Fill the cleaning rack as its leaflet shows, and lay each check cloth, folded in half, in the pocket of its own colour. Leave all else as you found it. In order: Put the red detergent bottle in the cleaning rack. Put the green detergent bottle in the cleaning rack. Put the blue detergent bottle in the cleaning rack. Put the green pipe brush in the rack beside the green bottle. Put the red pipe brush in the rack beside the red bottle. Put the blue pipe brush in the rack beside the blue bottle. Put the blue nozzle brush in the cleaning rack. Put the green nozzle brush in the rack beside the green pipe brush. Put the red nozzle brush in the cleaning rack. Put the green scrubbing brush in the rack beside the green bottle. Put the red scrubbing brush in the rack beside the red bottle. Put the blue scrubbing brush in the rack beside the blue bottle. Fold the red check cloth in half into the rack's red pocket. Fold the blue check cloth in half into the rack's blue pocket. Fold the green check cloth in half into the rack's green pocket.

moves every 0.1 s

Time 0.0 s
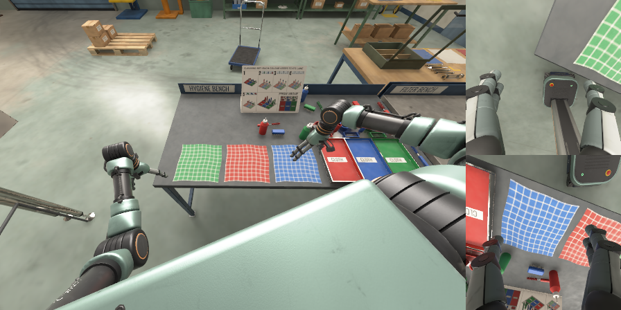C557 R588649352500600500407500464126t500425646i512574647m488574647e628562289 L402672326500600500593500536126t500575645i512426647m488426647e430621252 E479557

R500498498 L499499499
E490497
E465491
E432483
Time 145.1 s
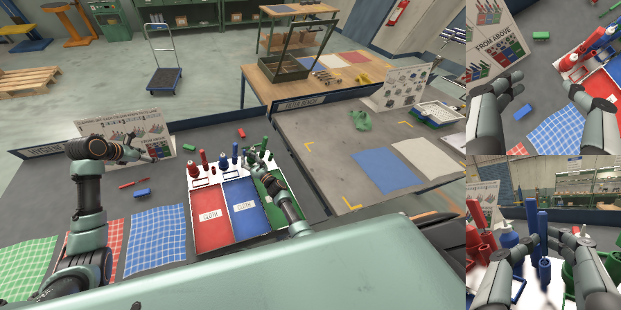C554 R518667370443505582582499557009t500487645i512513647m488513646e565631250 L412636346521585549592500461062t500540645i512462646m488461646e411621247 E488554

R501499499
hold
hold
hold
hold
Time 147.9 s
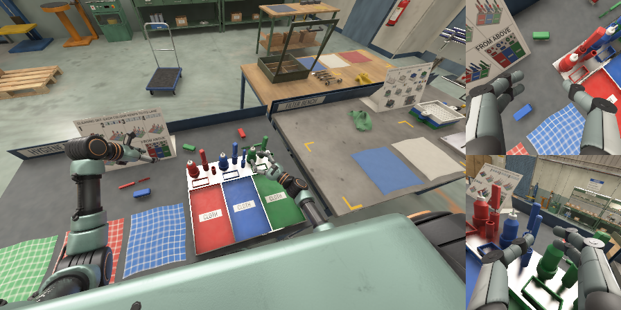C554 R531661362431504572566463565030t500476646i512523647m488523647e583628247 L412636346521585549592500461062t500540645i512462646m488461646e411621247 E488554

R513492500511491487500
R513492501511492487500
R512492502511492487500
R512492501510492487500
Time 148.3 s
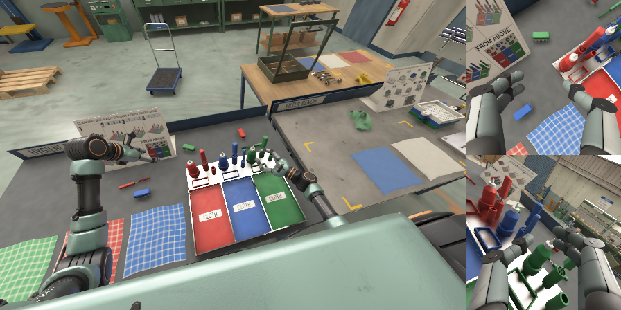C554 R536658363423508563546439565030t500476646i512523647m488523647e590625252 L412636346521585549592500461062t500540645i512462646m488461646e410621247 E488554

R512491501510492486500
R512491500510492486500
R512491500510491487500
R513492501510491487500
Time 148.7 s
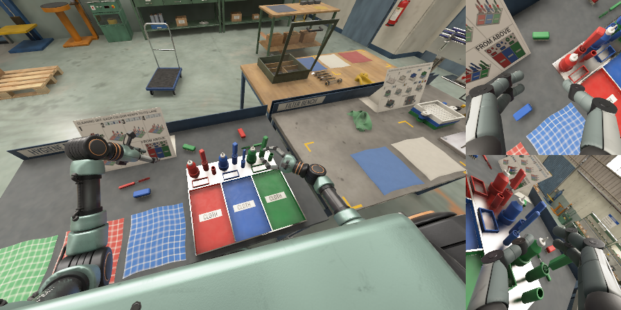C554 R541654363418516554524423559030t500476646i512523647m488523647e598621255 L412636346521585549592500461062t500540645i512462646m488461646e410621247 E488554

R513492501511492486500
R512492500510492486500
R512491500510491486500
R512490501509491486500
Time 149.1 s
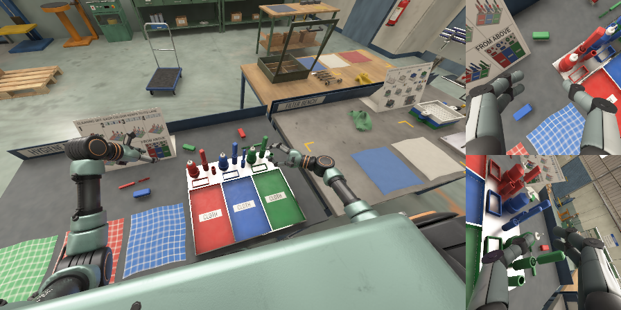C554 R547652363415525547500412548030t500476646i512523647m488523647e604617259 L412636346521585549592500461062t500540645i512462646m488461646e410621247 E488554

R512490501509492485500
R511491501509492486500
R507495500506495492500
hold
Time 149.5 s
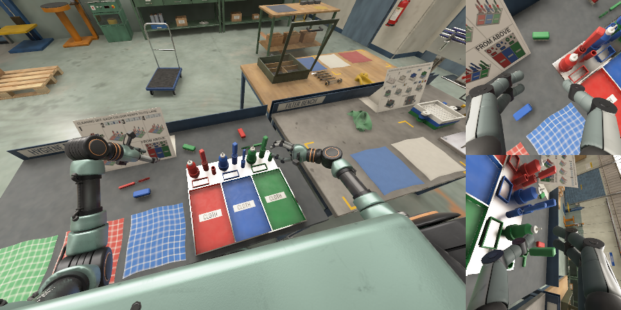C554 R551649364416535542479409536030t500476646i512523647m488523647e609612262 L412636346520585549592500461062t500540645i512462646m488461646e410621247 E488554

R500499498
hold
hold
hold
R506497501503496494500
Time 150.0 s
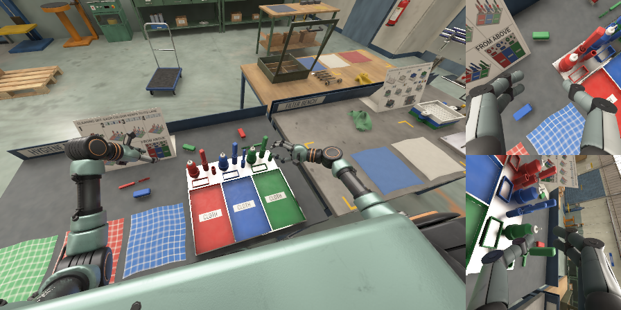C554 R551649364416536541479409535030t500476646i512523647m488523647e609612262 L412636346520585549592500461062t500540645i512462646m488461646e410621247 E488554

R512495502507493488500
R515493504509492485500
R515494504508491484500
R515495504507492484500
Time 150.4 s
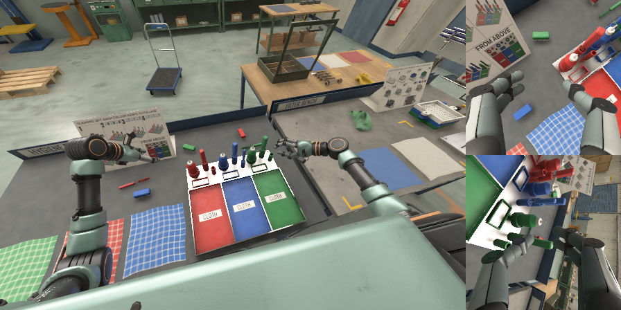C554 R557647366420548537458412522030t500476646i512523647m488523647e613608266 L412636346520585549592500461062t500540645i512462646m488461646e410621247 E488554

R516496505507492484500
R516496505507492484500
R515495505507492484500
R515495504507492484500
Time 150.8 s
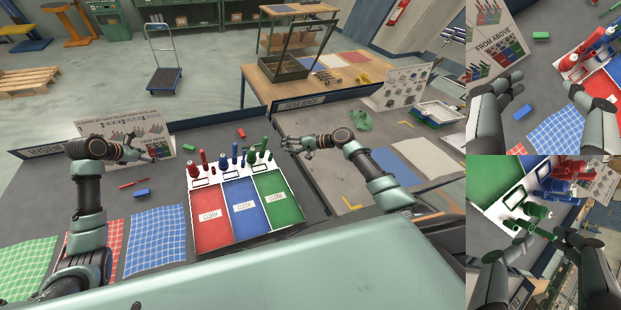C554 R564646368429562533437423507030t500476646i512523647m488523647e615605269 L412636346520585549592500461062t500540645i512462646m488461646e410621247 E488554

R516495504507492484500
R516495505506492484500
R515496504505492484500
R516495505505492483500
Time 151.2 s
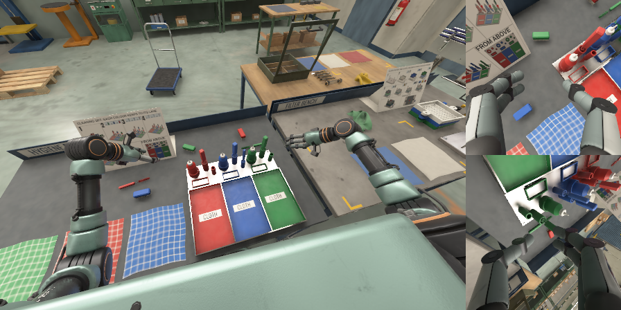C554 R572645371443576531419443491030t500476646i512523647m488523647e616602273 L412636346520585549592500461062t500540645i512462646m488461646e410621247 E488554

R516495505504493482500
R516495505504494482500
R516496504504494483500
R516496504504493483500
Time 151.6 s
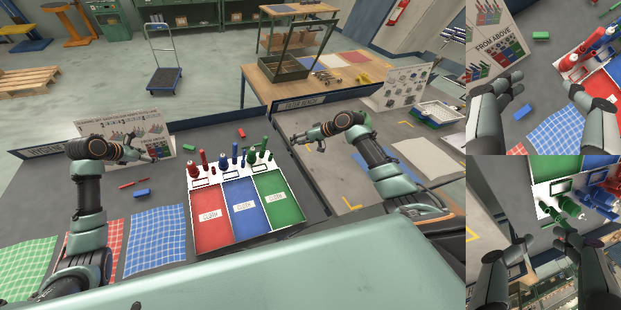C554 R580644373461586531408466479030t500476646i512523647m488523647e615601276 L412636346520585549592500461062t500540645i512462646m488461646e410621247 E488554

R516496505503494482500
R516495505502495482500
R517495505502495481500
R517496505501495481500
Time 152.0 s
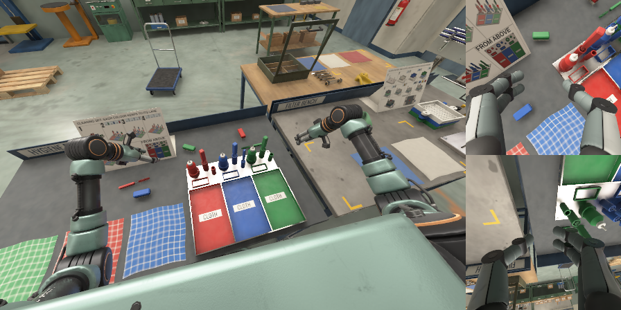C554 R588643376483593532405493471030t500476646i512523647m488523647e612603280 L412636346520585549592500461062t500540645i512462646m488461646e410621247 E488554

R517496505501496482500
R515496504501497484500
R513497503501497486500
R509498502501498489500
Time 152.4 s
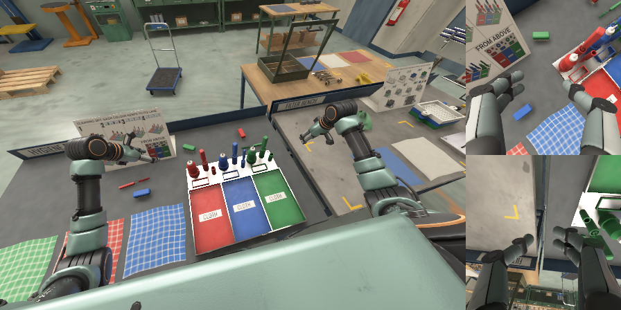C554 R594642378502594533407514466030t500476646i512523647m488523647e608605283 L412636346520585549592500461062t500540645i512462646m488461646e410621247 E488554

R506498501500499493500
R503498500
hold
hold
B500500501
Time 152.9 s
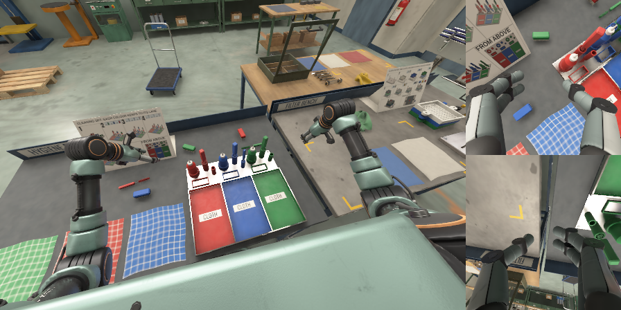C554 R596642379506594532408518465030t500476646i512523647m488523647e606606284 L412636346520585549592500461062t500540645i512462646m488461646e410621247 E488554

B501496507
B502490518
B503482532
B505475546
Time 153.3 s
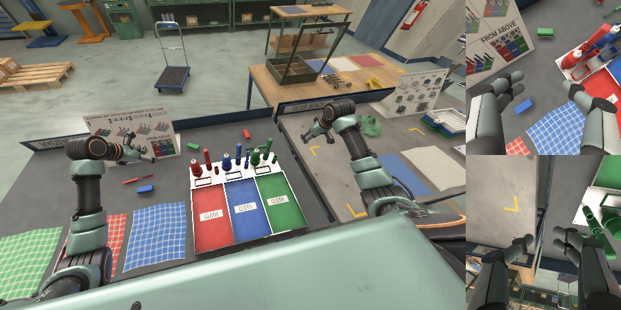C554 R596641379506594533408518465030t500476646i512523647m488523647e607606282 L412636346521585549592500461062t500540645i512462646m488461646e411621249 E488554

B507470556
B508465564
B509461572
B510459576
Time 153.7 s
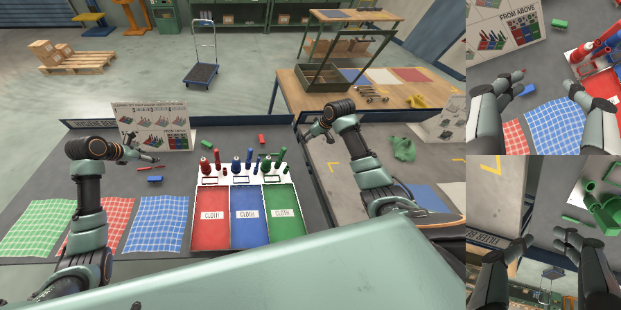C554 R596642379506594533408518465030t500476646i512523647m488523647e606606280 L412636346521585549592500461062t500540645i512462646m488461646e409621249 E488554

B511459577
B510460575
B509462572
B508466564
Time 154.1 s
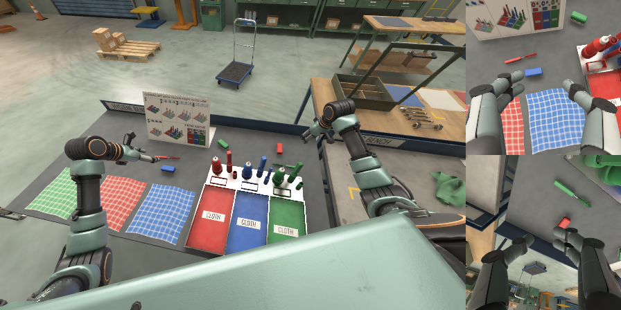C554 R595642379506594532408517465030t500476646i512523647m488523647e605606280 L412636346520585549592500461062t500540645i512462646m488461646e409621248 E488554

B507470557
B505476545
B504482534
B503489521
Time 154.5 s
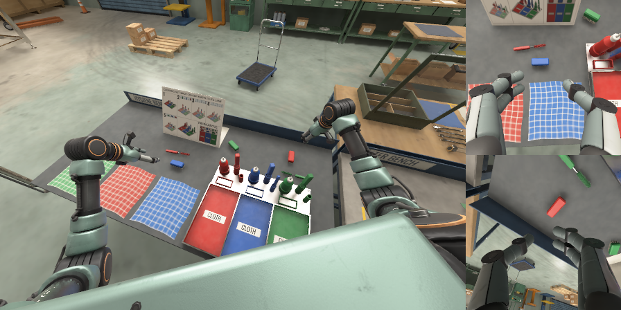C554 R595642379506594532408518465030t500476646i512523647m488523647e605606282 L412636346520585549592500461062t500540645i512462646m488461646e409621247 E488554

hold
hold
hold
hold
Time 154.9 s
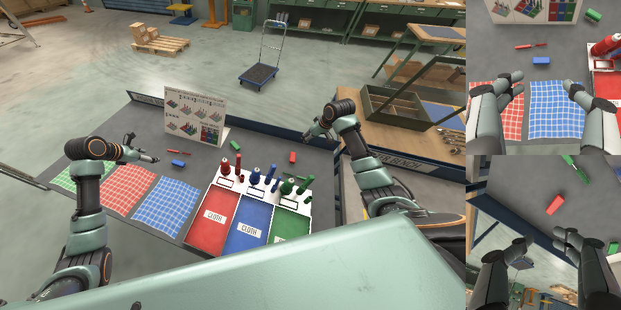C554 R596641379506594533408518465030t500476646i512523647m488523647e606606284 L412636346521585549592500461062t500540645i512462646m488461646e411621247 E488554

hold
hold
hold
hold
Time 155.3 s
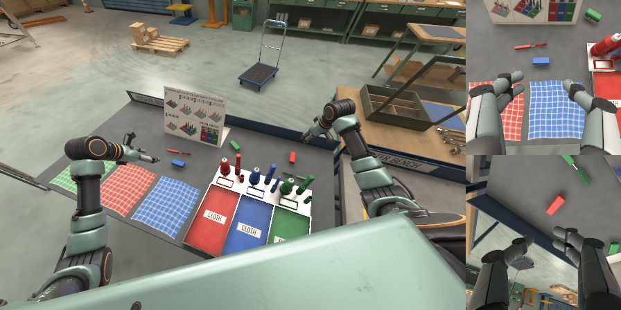C554 R596642379506594532408518465030t500476646i512523647m488523647e606606283 L412636346520585549592500461062t500540645i512462646m488461646e410621247 E488554

hold
hold
E488501
E462503
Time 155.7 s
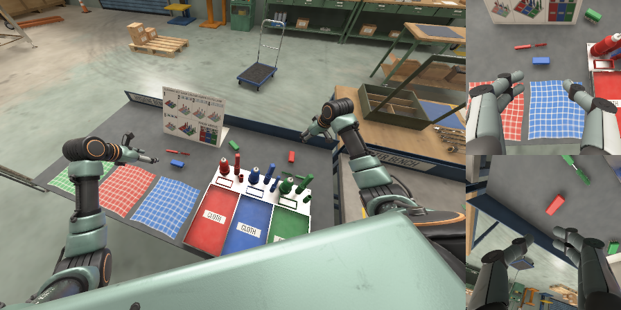C554 R592641381505594533409518463030t500476646i512523647m488523647e605606286 L409636344519585549593500463062t500540645i512462646m488461646e410621245 E487554

E430505
E406506
E400506
E417505
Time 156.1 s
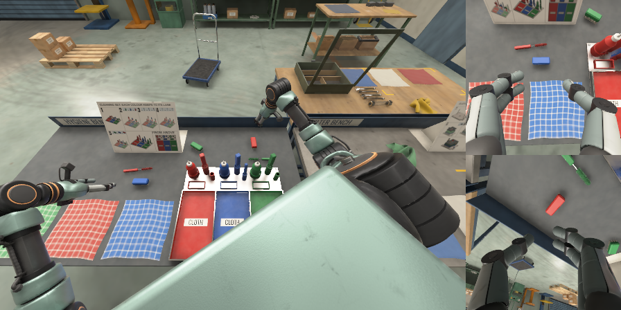C556 R532641404493594532428518433030t500476646i512523647m488523647e578605320 L375635303500585553600500499062t500540645i512462646m488461646e412621211 E465555

hold
hold
hold
hold
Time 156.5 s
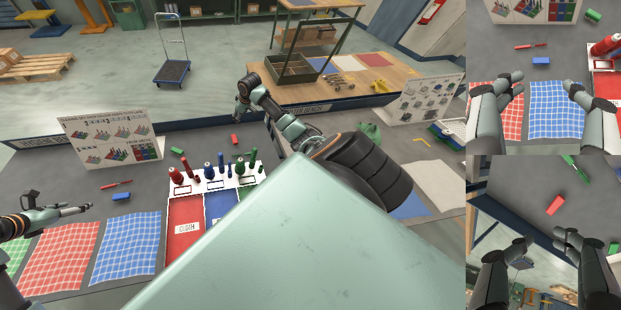C556 R511641407489594531437518424030t500476646i512523647m488523647e567605329 L367635287494585552599500511062t500540645i512462646m488461646e415621200 E458556

hold
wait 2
R502502497499497499500
R504505495498494499500
R507509492497491498500
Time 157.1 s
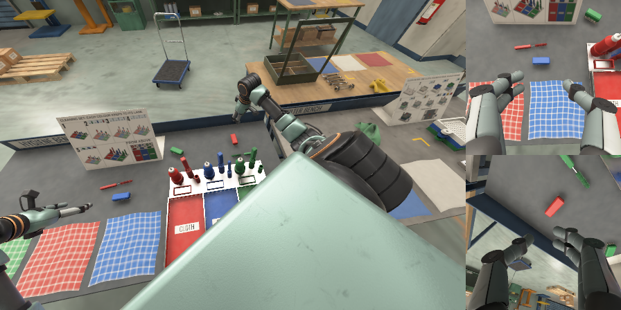C556 R511642406489595529441517421030t500476646i512523647m488523647e567605329 L367635287494585552599500512062t500540645i512462646m488461646e415621200 E458556

R509512490497489498500
R509514489496487498500
R510515489496486497500
R510515489496486497500
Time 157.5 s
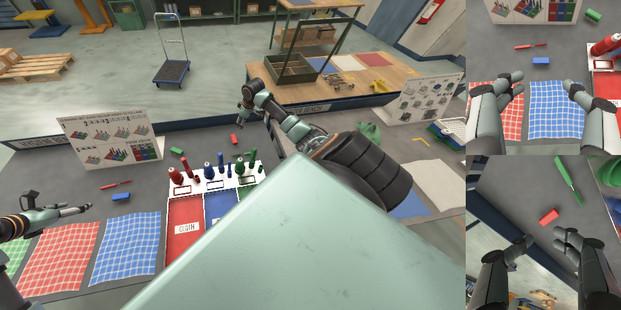C556 R515648402487597522457514411030t500476646i512523647m488523647e571605328 L367635287494585552599500512062t500540645i512462646m488461646e415621200 E458556

R510515488495486497500
R510515489495486497500
R510515489496486497500
R510516488496485497500
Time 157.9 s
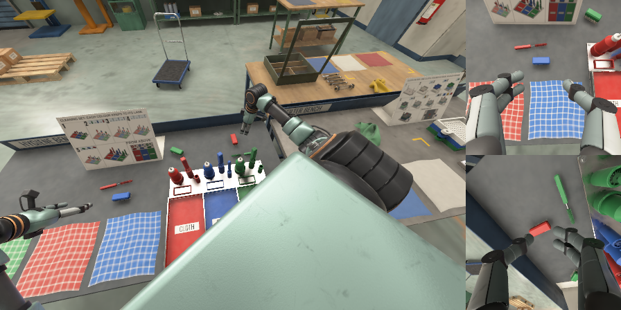C556 R519656397488599512477510403030t500476646i512523647m488523647e574605326 L367635287494585552599500512062t500540645i512462646m488461646e415621200 E458556

R509515488496485497500
R510517488495486497500
R510520487495486497500
R510527485496486497500
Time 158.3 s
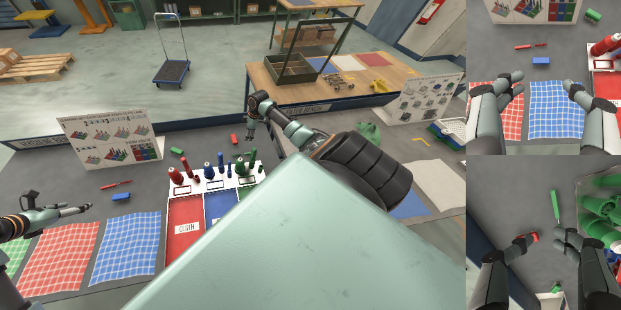C556 R522662393490599504496504400030t500476646i512523647m488523647e574606325 L367635287494585552599500512062t500540645i512462646m488461646e415621200 E458556

R510532484496487497500
R508532486497490497500
R506528488498493498500
R504520490499495499500
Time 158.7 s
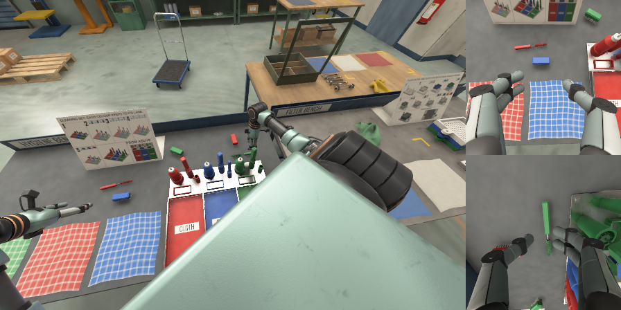C556 R526677387495600497514498401030t500476646i512523647m488523647e571611321 L367635287494585552599500512062t500540645i512462646m488461646e415621200 E458556

R503513493
R502507496500499500500
hold
hold
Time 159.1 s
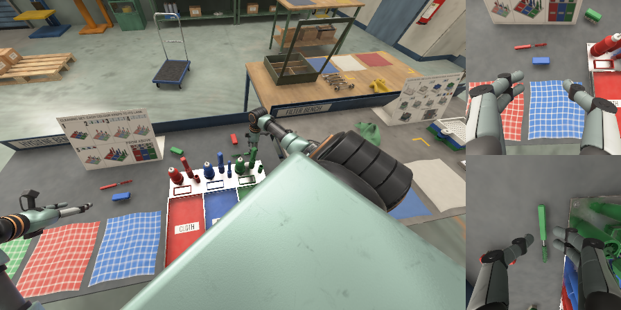C556 R527681385495600497517498401030t500476646i512523647m488523647e571612319 L367635287494585552599500512062t500540645i512462646m488461646e415621200 E458556

hold
hold
R501506499
R501514499
R500519498
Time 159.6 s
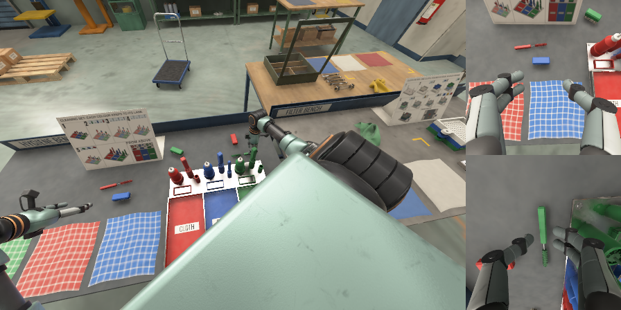C556 R527685385495600497517497401030t500476646i512523647m488523647e570613319 L367635287494585552599500512062t500540645i512462646m488461646e415621200 E458556

R500519499
R501518499
R500517498
R500510498
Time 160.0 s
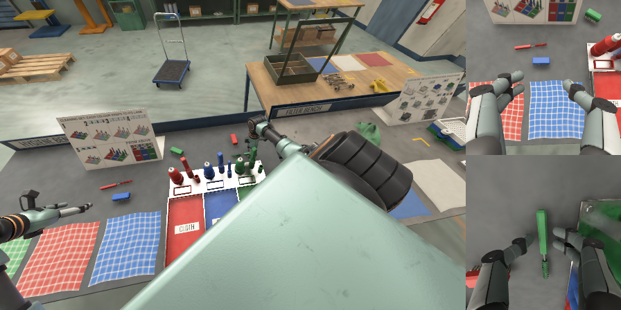C556 R527693385495600497517497401030t500476645i512523647m488523647e566615318 L367635287494585552599500512062t500540645i512462646m488461646e415621200 E458556

R501502499
hold
hold
Rt500504500i500495500m500495500
Rt500505500i500494500
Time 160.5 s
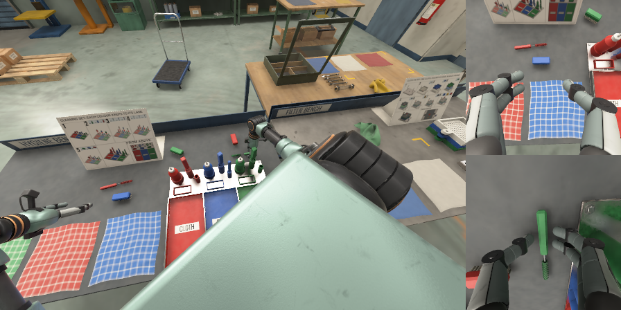C556 R527693385495600497517498401027t500477645i512523647m488521647e565615318 L367635287494585552599500512062t500540645i512462646m488461646e415621200 E458556

Rm500495500
Rt500505500i500493499m500494500
Rt500505500i500493499m500495500
Rt500505500i500493499m500494500
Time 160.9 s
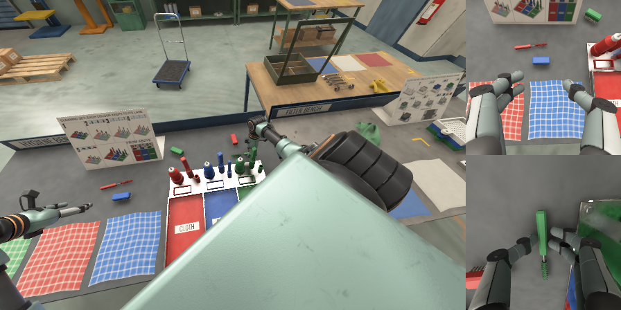C556 R528693385495600497517497401017t500483645i512520647m488515647e565615318 L367635287494585552599500512062t500540645i512462646m488461646e415621201 E458556

Rt500505500i500494500m500494500
Rt500505500i500494500m500497500
Rt500499500i500495500m500499499
R500500498i500494500
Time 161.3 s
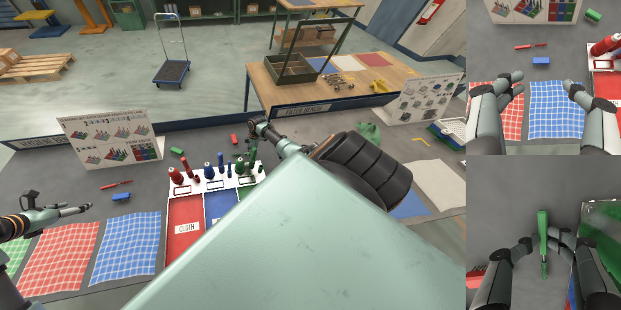C556 R528693385495600497517498401012t500485646i512514647m488514647e565615318 L367635287494585552599500512062t500540645i512462646m488461646e415621201 E458556

R500500499t500504499i500497499m500495499
Rt500509497i500496498m500493498
Rt500513495i500494497m500491497
Ri500493497
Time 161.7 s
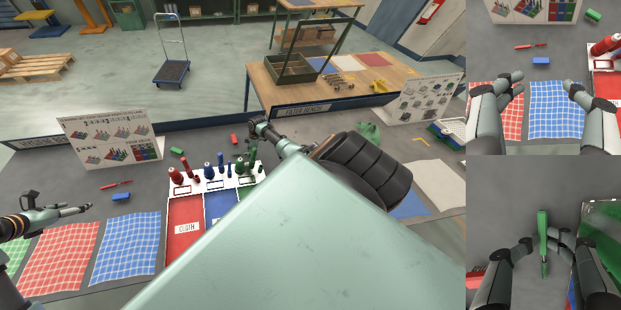C556 R527693385495600497517498401009t500486645i512513647m488513647e565615318 L367635287494585552599500512062t500540645i512462646m488461646e415621200 E458556

Rm500491497
hold
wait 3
R500490501
R499480503500501500500
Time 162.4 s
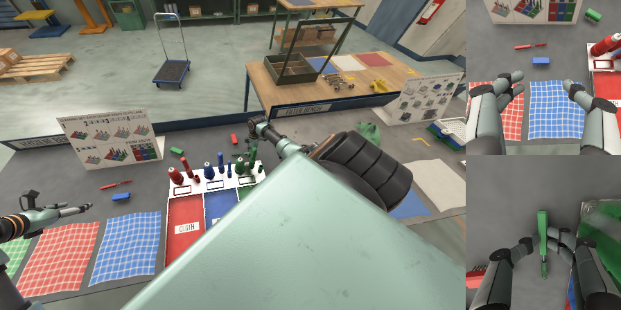C556 R527692385495600497517497401009t500486645i512513647m488513647e566615318 L367635287494585552599500512062t500540645i512462646m488461646e415621200 E458556

R498471507501504502500
R497466509501508504500
R495468509501512506500
R494474509501514507500
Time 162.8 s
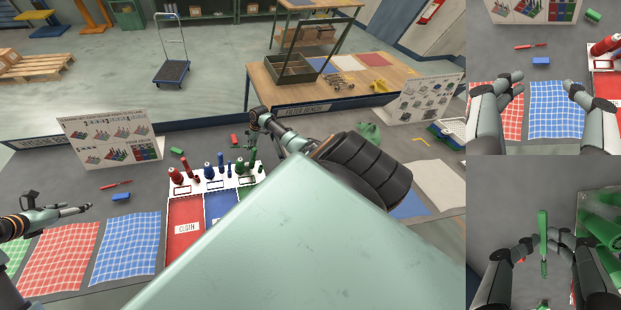C556 R526679389490599499506499400009t500486645i512513647m488512647e571611321 L367635287494585552599500512062t500540645i512462646m488461646e415621200 E458556

R493478509501515507500
R493479510501515507500
R493479510501515508500
R494479509501515508500
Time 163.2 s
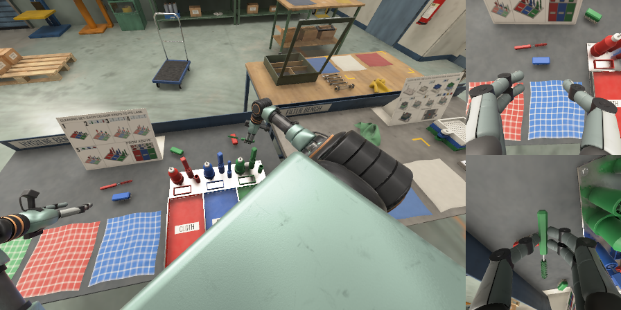C556 R522670394479598504483500401009t500486645i512513647m488512647e575606323 L367635287494585552599500512062t500540645i512462646m488461646e415621200 E458556

R493479508500515508500
R492479507500515509500
R490480505499515509500
R488482502498514509500
